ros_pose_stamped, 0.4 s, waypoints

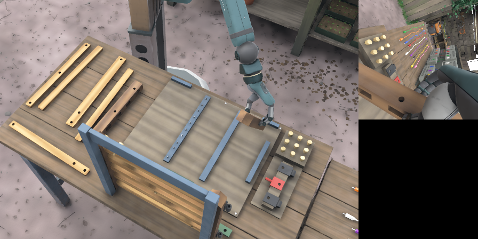R 469 -608 244, -19 -48 -86, 94 -35 -1, 40, tips 16 18 124, 21 73 126, 4 73 126. Base. Camera 362 -1370 1397, -11 52 -85, 98 21 0
pose: {position: {x: 0.4686, y: -0.6075, z: 0.2435}, orientation: {x: 0.792, y: 0.550, z: -0.221, w: 0.148}}
gripper: {position: 0.0398}
thumb: {thumb_x: 0.0158, thumb_y: 0.0180, thumb_z: 0.1245}
index: {index_x: 0.0207, index_y: 0.0728, index_z: 0.1255}
middle: {middle_x: 0.0044, middle_y: 0.0726, middle_z: 0.1255}
base: {forward: 0.0000, left: 0.0000, turn_left: 0.000}

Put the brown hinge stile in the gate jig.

pose: {position: {x: 0.4871, y: -0.5952, z: 0.2306}, orientation: {x: 0.775, y: 0.571, z: -0.224, w: 0.152}}
gripper: {position: 0.0249}
thumb: {thumb_x: 0.0178, thumb_y: 0.0530, thumb_z: 0.1135}
index: {index_x: 0.0201, index_y: 0.0516, index_z: 0.1196}
middle: {middle_x: 0.0045, middle_y: 0.0617, middle_z: 0.1223}
